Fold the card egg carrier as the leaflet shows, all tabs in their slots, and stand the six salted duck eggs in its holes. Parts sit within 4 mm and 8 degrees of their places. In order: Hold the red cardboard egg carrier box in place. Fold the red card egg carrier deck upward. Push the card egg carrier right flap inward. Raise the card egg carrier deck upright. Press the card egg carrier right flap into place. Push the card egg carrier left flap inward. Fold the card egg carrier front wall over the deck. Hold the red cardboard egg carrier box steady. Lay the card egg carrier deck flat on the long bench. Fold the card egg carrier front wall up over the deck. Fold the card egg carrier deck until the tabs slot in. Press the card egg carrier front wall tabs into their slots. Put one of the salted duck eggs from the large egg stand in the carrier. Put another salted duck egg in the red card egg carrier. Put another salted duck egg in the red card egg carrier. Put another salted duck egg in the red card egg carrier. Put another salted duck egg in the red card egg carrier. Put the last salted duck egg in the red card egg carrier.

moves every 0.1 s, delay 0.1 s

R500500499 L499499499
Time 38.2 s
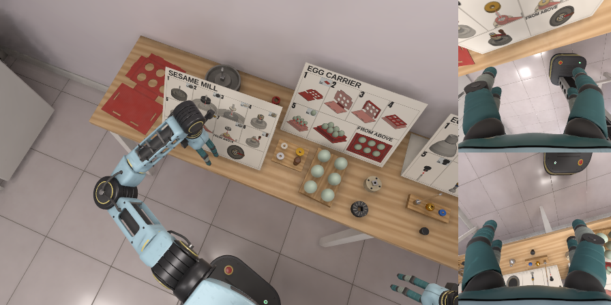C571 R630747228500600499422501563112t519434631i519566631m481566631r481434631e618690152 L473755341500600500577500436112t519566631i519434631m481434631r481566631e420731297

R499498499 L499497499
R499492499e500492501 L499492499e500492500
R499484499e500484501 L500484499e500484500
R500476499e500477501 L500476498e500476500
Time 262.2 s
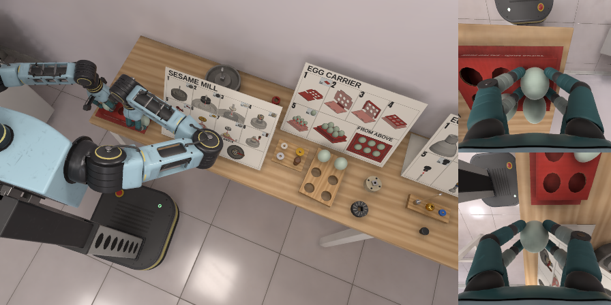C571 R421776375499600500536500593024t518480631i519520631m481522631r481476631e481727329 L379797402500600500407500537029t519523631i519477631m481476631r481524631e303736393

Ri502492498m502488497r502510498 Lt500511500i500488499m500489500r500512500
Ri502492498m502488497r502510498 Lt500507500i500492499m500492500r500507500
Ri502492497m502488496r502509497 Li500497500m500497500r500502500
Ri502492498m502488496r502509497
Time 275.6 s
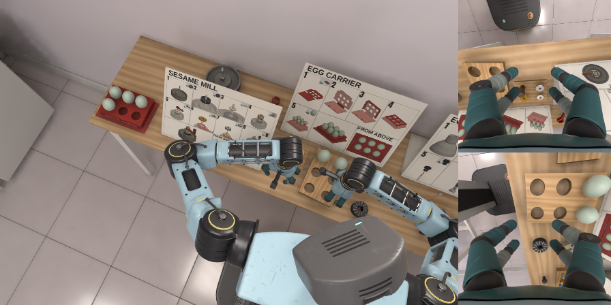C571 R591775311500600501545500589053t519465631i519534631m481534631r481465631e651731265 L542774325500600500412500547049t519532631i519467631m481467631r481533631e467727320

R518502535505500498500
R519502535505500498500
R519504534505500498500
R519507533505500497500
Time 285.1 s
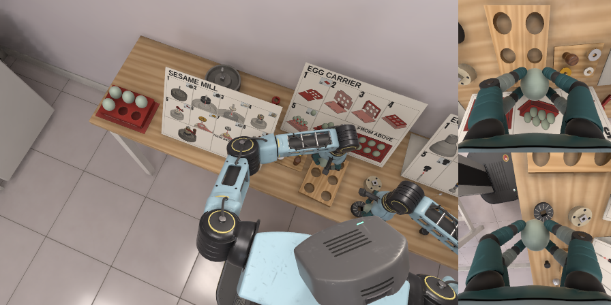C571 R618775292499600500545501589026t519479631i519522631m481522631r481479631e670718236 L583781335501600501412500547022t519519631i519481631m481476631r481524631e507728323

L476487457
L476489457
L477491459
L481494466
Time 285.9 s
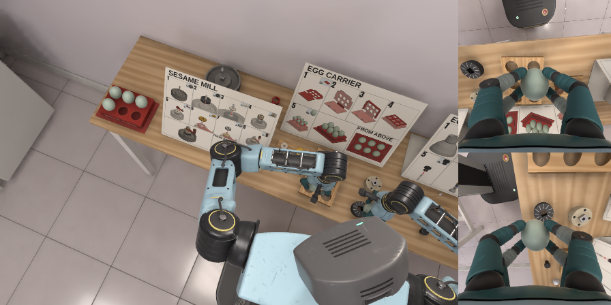C571 R618775292499600500545500589026t519479631i519522631m481522631r481479631e670718236 L572775314500600501412500547022t519519631i519481631m481476631r481524631e497733322

hold
hold
B500503500
Rt500505499i499491497m499490497r499509497 B501508500
Ri499491497m499490497r499509497 B501514500
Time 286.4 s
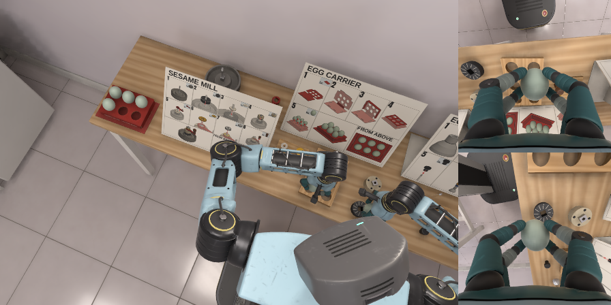C571 R617776292499600500545500589026t519479631i519522631m481522631r481479631e668718237 L572776314500600500412500547022t519519631i519481631m481476631r481524631e496733322

Ri499491497m499490497r499509497 B502520500
Ri499491497m499491497r499509497 B502527500
Ri499492497m499491497r499510497 B503533500
Ri499492497m499491497r499510497 B503538500
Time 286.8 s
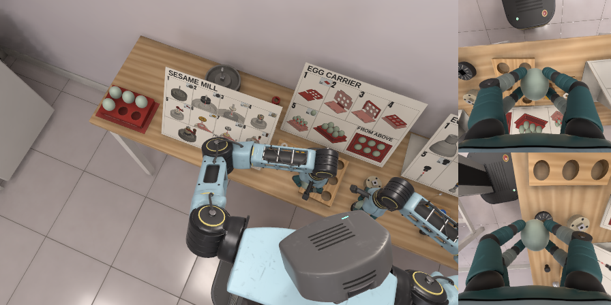C571 R608776296499600500545501589026t519479631i519521631m481522630r481478631e658718241 L563776318500600500412500547022t519519631i519481631m481476631r481524631e485733327

Ri499492497m499491497r499510497 B504543500
Ri499492498m499491498r499510498 B504549500
Ri499492498m499491497r499510497 B505553500
Ri499492498m499491497r499510497 B505557500
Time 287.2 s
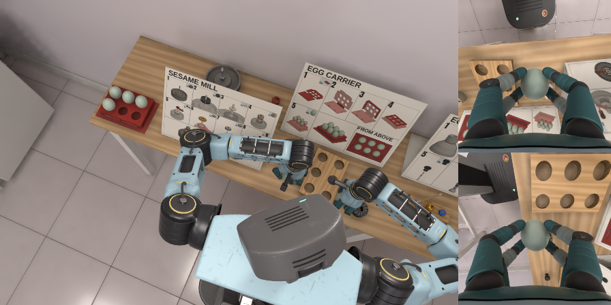C571 R593776303499600500545500589026t519479631i519522630m481522630r481478631e644718247 L548776324500600500412500547022t519519631i519481631m481476631r481524631e472733332

Ri499491498m499491497r499510497 B505561500
Ri499491498m499491497r499510497 B505565500
Ri499491497m499491497r499510497 B506567500
Ri499491497m499491497r499510497 B506569500
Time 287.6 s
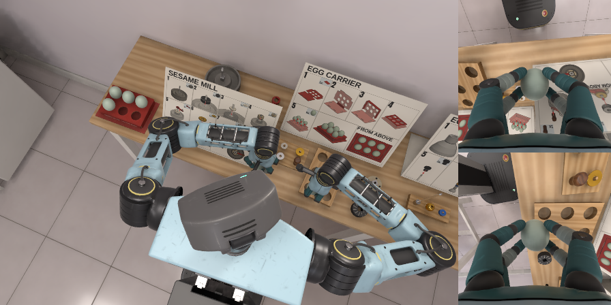C571 R565775314499600500545500589026t519479631i519522631m481522630r481479631e613718260 L520776336500600500412500547022t519519631i519481631m481476631r481524631e441733345

Ri499491497m499491497r499510497 B506571501
Ri499492498m499491498r499510497 B506573501
Ri499492498m499491498r499510497 B506573500
Ri499492498m499491498r499510497 B506573500
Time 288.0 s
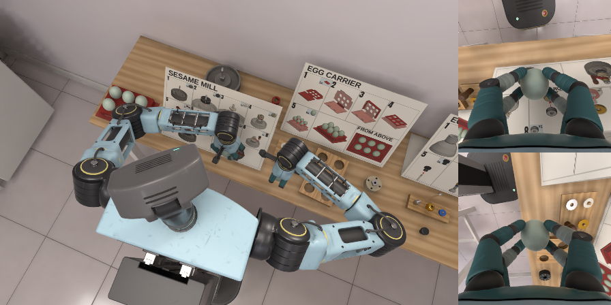C571 R536776326499600500545501589026t519479631i519522631m481522630r481479631e584718272 L491776348500600500412500547022t519519631i519481631m481476631r481524631e412733357

Ri499491497m499491497r499510497 B506573500
Ri499491497m499491497r499510497 B506573500
Ri499491497m499491497r499510497 B506571500
Ri499492498m499491498r499510497 B506568500
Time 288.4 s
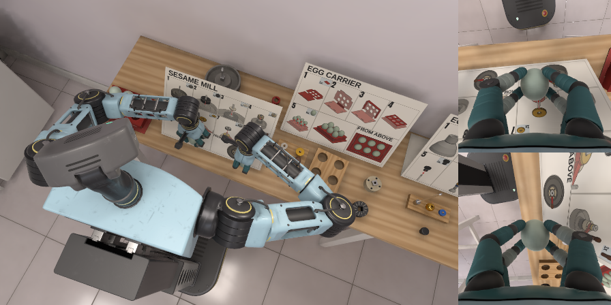C571 R507775338499600500545500589026t519479631i519522631m481522630r481479631e555718284 L461776360500600500412500547022t519519631i519481631m481476631r481524631e383733369

Ri499492498m499491498r499510497 B506566500
Rt500506498i499492498m499491498r499510497 B506563500
Ri499491497m499491497r499510497 B505560500
Ri499491497m499491497r499510497 B505556500
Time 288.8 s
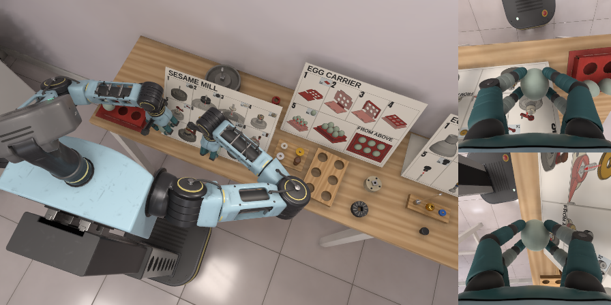C571 R480775350499600500545500589026t519479631i519522631m481522630r481479631e530718295 L435776371500600500412500547022t519519631i519481631m481476631r481524631e357733380

Ri499491497m499491497r499510497 B504551500
Rt500505499i499491498m499491497r499510497 B504546500
Ri499491498m499491498r499510497 B503541500
Ri499491498m499491498r499510497 B503536500
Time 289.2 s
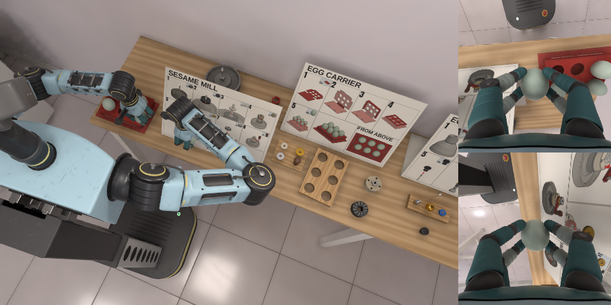C571 R460775358499600500545500589026t519479631i519522631m481522630r481479631e511718302 L415775380500600500412500547022t519519631i519481631m481476631r481524631e338733388

Ri499491497m499491497r499510497 B503530500
Ri499491497m499491497r499510497 B502525500
Ri499491497m499491497r499510497 B501519500
Ri499491497m499491497r499510497 B501512500
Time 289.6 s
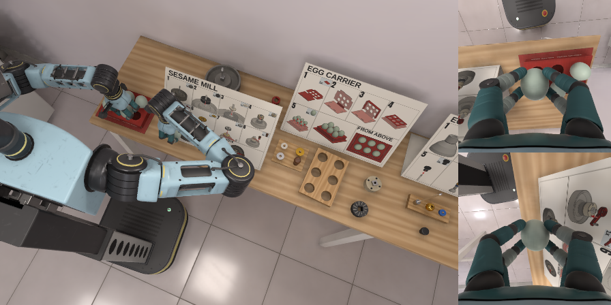C571 R449775363499600500545501589026t519479631i519522631m481522630r481479631e500718307 L403776385500600500412500547022t519519631i519481631m481476631r481524631e328733392

Ri499492497m499491497r499510497 B501505500
Ri499492498m499491498r499510497
hold
hold
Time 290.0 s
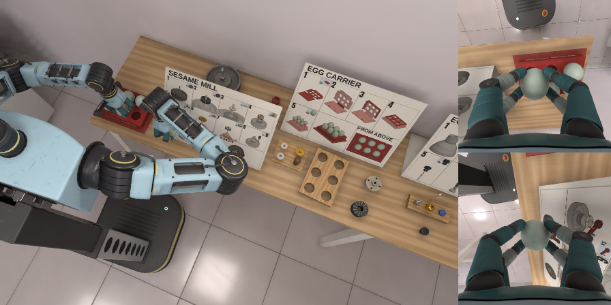C571 R447775363499600500545500589026t519479631i519522631m481522630r481479631e499718307 L402776385500600500412500547022t519519631i519481631m481476631r481524631e327733393

Ri499491497m499491497r499510497
hold
hold
Ri499491498m499491498r499510497
